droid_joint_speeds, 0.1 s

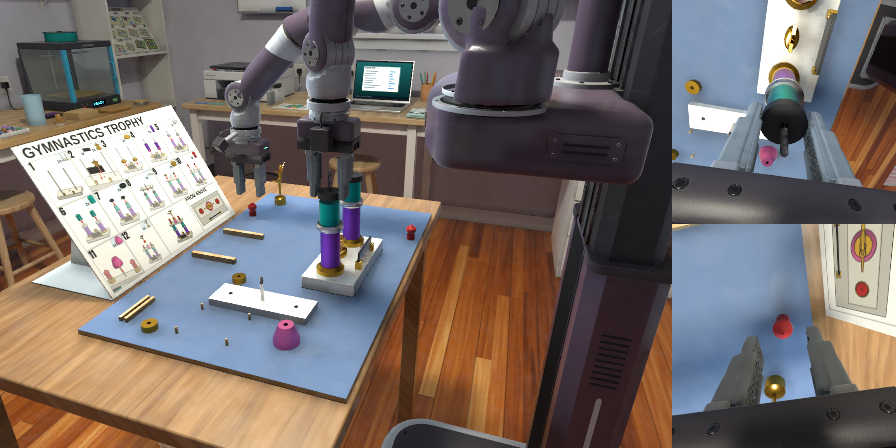R joints 0 89 -5 49 0 47 91, 602 -186 76, 0 0 -100, 100 -1 0, 42. L joints -29 18 43 110 0 9 119, 310 54 190, 0 0 -100, -100 0 0, 41. Torso joints 806. Base. Camera 41 790 471, 30 -86 -40, -94 -33 0

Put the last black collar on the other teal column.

[0.00, -0.01, 0.00, 0.01, 0.00, -0.01, 0.00, 0.55, 0.00, 0.05, 0.04, -0.02, 0.00, -0.07, 0.00, 0.67, 0.000, 0.000, 0.000, 0.00]
